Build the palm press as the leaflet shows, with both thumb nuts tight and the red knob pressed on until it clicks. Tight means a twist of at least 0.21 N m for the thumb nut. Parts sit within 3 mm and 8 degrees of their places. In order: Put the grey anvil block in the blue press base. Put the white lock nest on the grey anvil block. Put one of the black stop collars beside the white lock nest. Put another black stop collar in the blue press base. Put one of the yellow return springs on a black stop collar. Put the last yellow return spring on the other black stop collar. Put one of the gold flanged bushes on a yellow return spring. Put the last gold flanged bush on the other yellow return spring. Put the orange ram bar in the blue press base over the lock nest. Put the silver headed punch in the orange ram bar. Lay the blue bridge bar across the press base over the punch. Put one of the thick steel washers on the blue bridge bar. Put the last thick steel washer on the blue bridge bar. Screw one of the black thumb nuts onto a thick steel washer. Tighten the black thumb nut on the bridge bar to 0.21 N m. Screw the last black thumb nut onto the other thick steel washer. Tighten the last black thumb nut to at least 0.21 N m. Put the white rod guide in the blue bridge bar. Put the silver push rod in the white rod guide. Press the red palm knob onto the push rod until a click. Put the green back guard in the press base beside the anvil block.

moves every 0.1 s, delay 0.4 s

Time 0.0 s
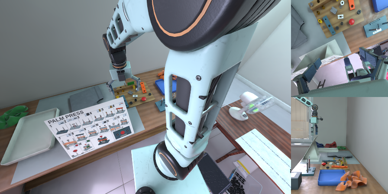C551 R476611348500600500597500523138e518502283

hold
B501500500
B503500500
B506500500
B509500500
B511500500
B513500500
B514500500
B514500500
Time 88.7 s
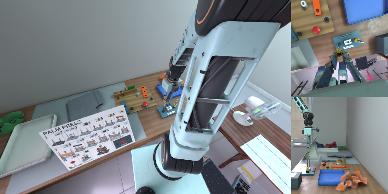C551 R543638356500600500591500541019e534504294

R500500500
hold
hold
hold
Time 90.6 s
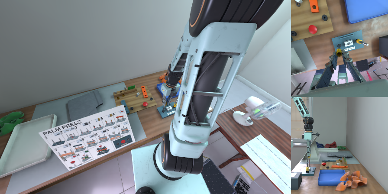C551 R543647356500600500591500541019e534507302

R500502499
hold
R500502500
R500502500
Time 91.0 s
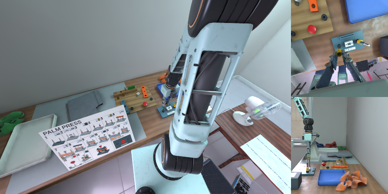C551 R543649356500600500591500541019e535508303

R500502500
R500502500
hold
R500502500
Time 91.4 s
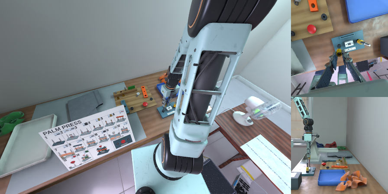C551 R543650356500600500591500541019e535508304

R499504500
R499506500
R500506500
R501506500
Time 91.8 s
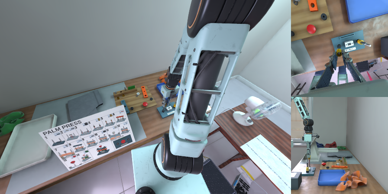C551 R543651356500600500591500541019e535508304

R500505500
R500505500
R499506500
R500506500
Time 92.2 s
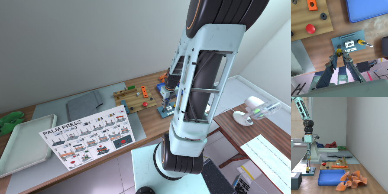C551 R543653356500600500591500541019e535509306

R500506500
R500505500
R500505500
R500505500
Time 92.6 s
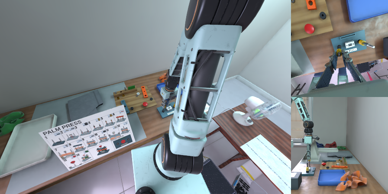C551 R543656356500600500591500541019e535511308

R500505500
R500505500
R500506501
R500506501
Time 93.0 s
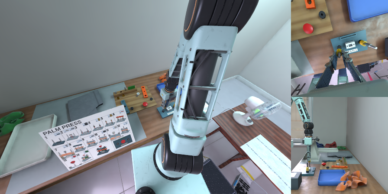C551 R543658356500600500591500541019e535512310

R500506500
R500505500
R500505500
R500506500
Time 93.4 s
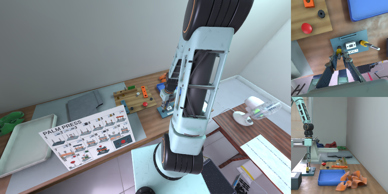C551 R543660356500600500591500541019e535513312

R500506500
R500506500
R500505500
R500504500
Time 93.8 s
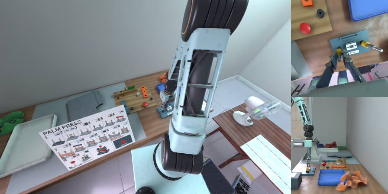C551 R543663356500600500591500541019e536514315

R500503499
R500503499
R500503500
hold
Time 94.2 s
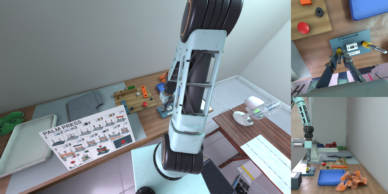C551 R543665356500600500591500541019e536516317

R501501500
R501501500
R500502500
R500502500
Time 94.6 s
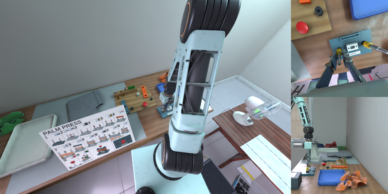C551 R543667356500600500591500541019e536517318

hold
R500501500
hold
hold
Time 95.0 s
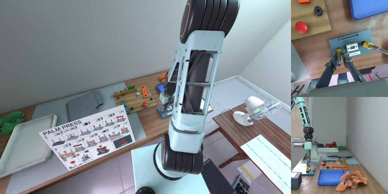C551 R543668356500600500591500541019e536517318

hold
R500500500500500500514
R500500500500500500511
hold
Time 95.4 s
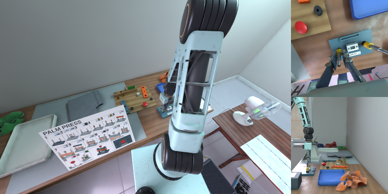C551 R543668356500600500591500541019e536517319

hold
hold
hold
R500495500
R500489500
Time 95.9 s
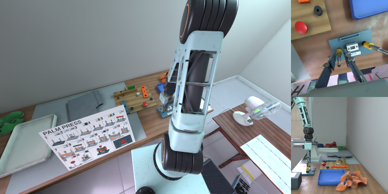C551 R543668356500600500591500541030e536517319

R500481500
R500473500
R500462500
R500455499
R499451500
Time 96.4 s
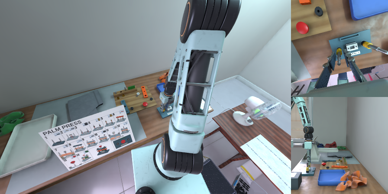C551 R543667356500600500591500541031e536516317

R496452501
R486456505
R474463509
R463478515
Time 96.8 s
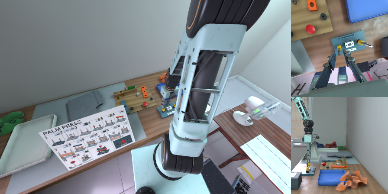C551 R543650356500600500591500541031e535508303

R455492519
R452503520
R453507518500501501500
R453507517
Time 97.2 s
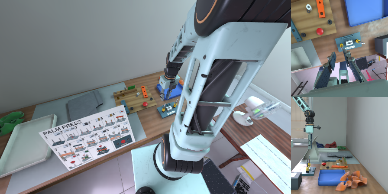C551 R539633357500600500591500541031e532503290

R452505517
R453505517
R454505516
R453506516
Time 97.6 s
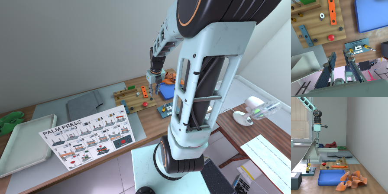C551 R517630365501600499591500540031e527505297

R453506516500501500500
R454506516
R455506517
R454506518501500501500
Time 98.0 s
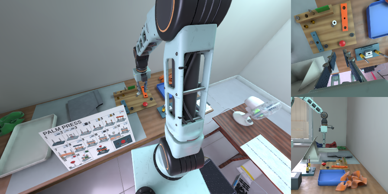C551 R499632371500600499592500540031e520510306

R453506518
R454506517
R454508517
R459514517
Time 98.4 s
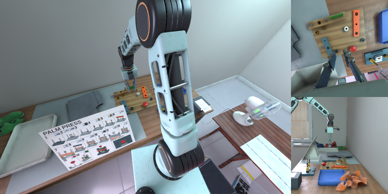C551 R479635378501600499592500539031e510517315

R462521516
R467530513501501501500
R474538510
R484543506
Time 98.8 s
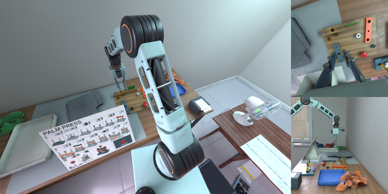C551 R456638386501600499592500539031e499528322

R493544503
R499539501
R500533500
R501527500
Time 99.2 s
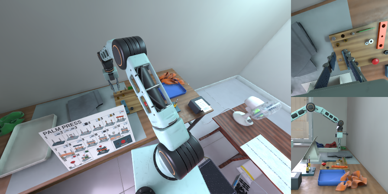C551 R441650392501600499592500538031e489543330

R500523500
R501517500
R500512499
R500508499
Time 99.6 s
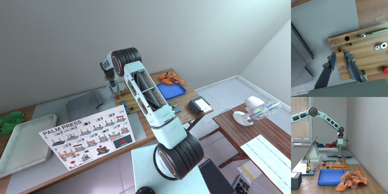C551 R439668392500600499592500538031e485552333

R500504500
hold
hold
hold
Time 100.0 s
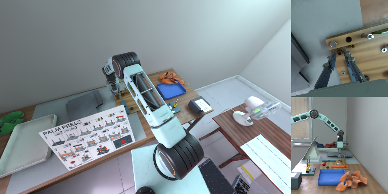C551 R439675392500600500592500538031e484557335

R500500500500500500470
hold
hold
hold
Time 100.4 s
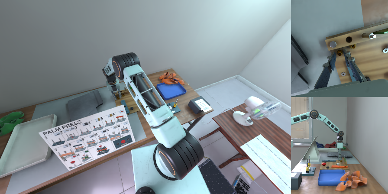C551 R439677392500600500592500538031e484557335

hold
hold
hold
hold
